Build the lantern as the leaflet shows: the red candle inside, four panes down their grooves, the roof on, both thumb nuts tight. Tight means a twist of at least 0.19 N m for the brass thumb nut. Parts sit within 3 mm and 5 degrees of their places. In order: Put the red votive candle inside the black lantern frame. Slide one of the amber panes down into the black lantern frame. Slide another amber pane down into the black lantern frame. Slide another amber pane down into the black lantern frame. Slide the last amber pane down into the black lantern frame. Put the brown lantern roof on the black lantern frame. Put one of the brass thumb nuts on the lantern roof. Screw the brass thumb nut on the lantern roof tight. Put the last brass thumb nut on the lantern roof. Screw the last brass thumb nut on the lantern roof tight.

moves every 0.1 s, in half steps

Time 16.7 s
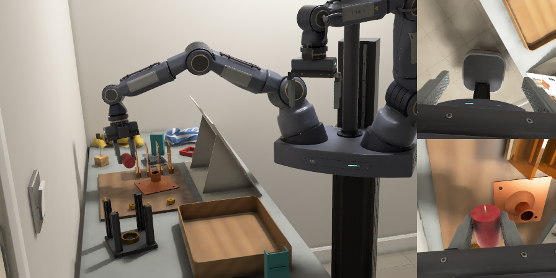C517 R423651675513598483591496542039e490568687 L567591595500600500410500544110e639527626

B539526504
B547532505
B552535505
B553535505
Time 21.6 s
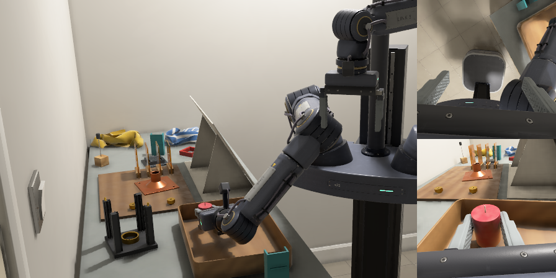C517 R489665599461521590592500539039e565599568 L578591543500600500409500541110e648527578

R501512501
R501506501
R501504501
R501502501
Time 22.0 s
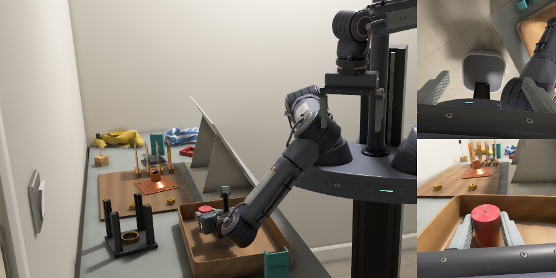C517 R489667599461521590592500540039e564600568 L578591543500600500409500541110e648527578

hold
hold
R501498501500500500520
hold
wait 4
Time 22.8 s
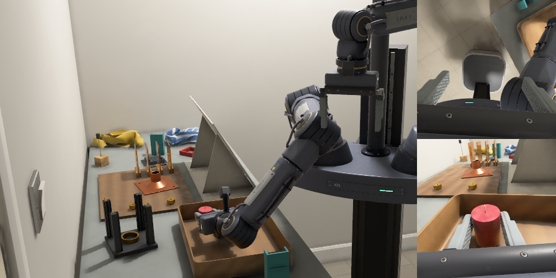C517 R489667599461521590592500540048e564600568 L578591543500600500409500541110e648527578

hold
hold
R500500503497500500500
R501498501489500497500
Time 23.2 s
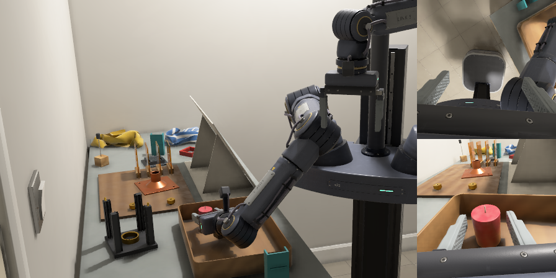C517 R489667599461521590592500540059e564600568 L578591543500600500409500541110e648527578

R501498501476500490500
R503496500461500483500
R503494500446500477500
R503492500438500474500
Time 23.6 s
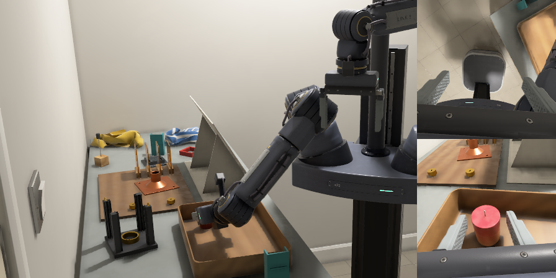C517 R489666599465547581592500540059e562583570 L578591543500600500409500541110e648527578

R501494499434500473500
R501496499430500471500
R503498497431500473500e424380594
R504500499434500473500
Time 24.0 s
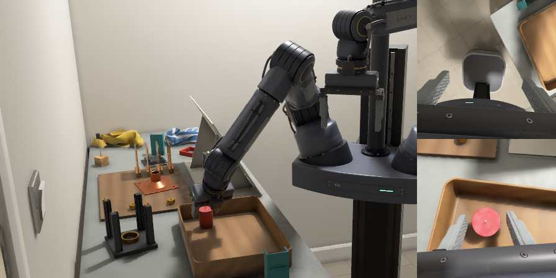C517 R489666598479585548592500540059e549555586 L578591543500600500409500541110e648527577

R503500497439500473500
R501500499446500477500
R501498499452502480500
R503498500466502486500
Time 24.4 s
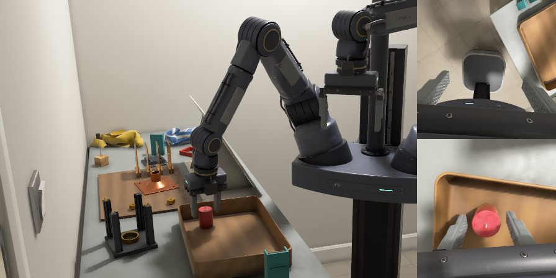C517 R490666598495599511592500539059e531542609 L578591543500600500409500541110e648527577

R503496500477500491500
R504498499487500496500
R503498500
R501498501500500500500
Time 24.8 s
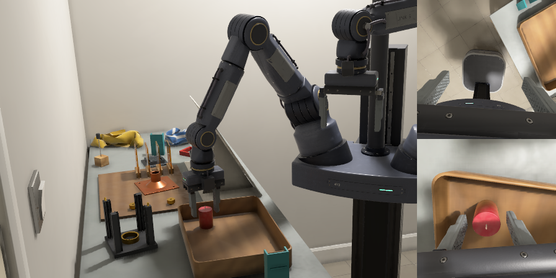C517 R490666597500600500592500539059e526541617 L578591543500600500409500541110e648527577

hold
R503498500
R504498499
R506498497500498500460
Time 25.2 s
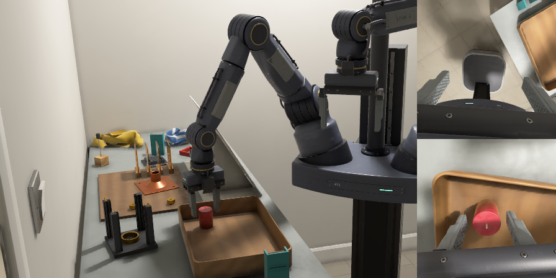C517 R490666597499600500592500539059e527541617 L578591543500600500409500541110e648527577

R504498499500498500460
R503498500500500500460
R503498500500500500500
R503498500500500500460
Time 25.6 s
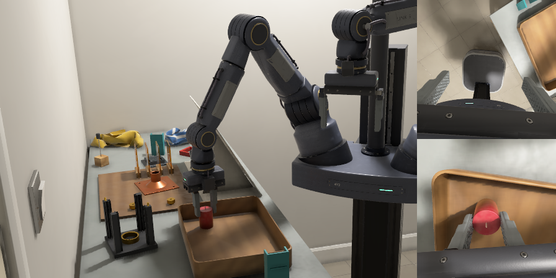C517 R490666597500600501592500540039e527541617 L578591543500600500409500541110e648527577

R503498500500500500490
R501496501500500500490
R501478501500500500490
R501456501
R503430500
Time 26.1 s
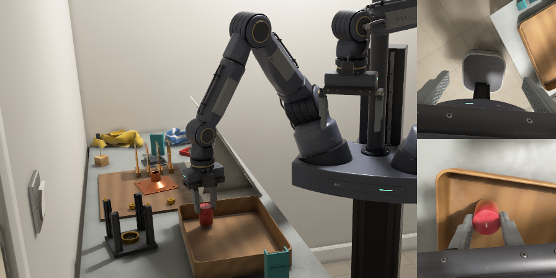C517 R490662597500600501592500540039e529539619 L578591543500600500409500541110e648527577

R503416500e541462533
R503422500
R503444500
R501470501
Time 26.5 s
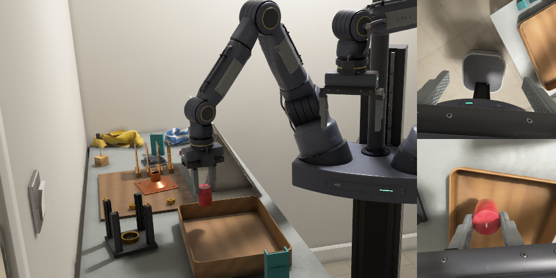C517 R490647597500600500592500540039e536532626 L578591543500600500409500541110e648527577

R501488501
hold
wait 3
R504498501
hold
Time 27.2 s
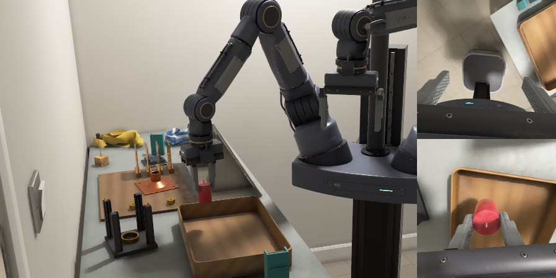C517 R490646597500600501592500540039e536531626 L578591543500600500409500541110e648527577

hold
R503498500
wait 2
R499472499
R487446496
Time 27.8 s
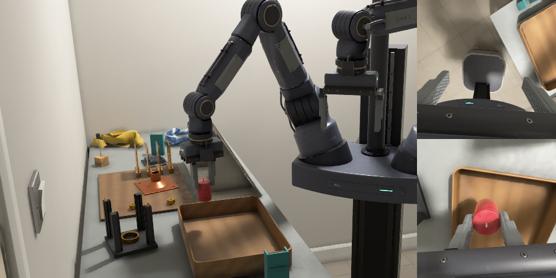C517 R490643596500600501592500540039e537531627 L578591543500600500409500541110e648527577

R456430484
R425432472
R399452459
R383474455
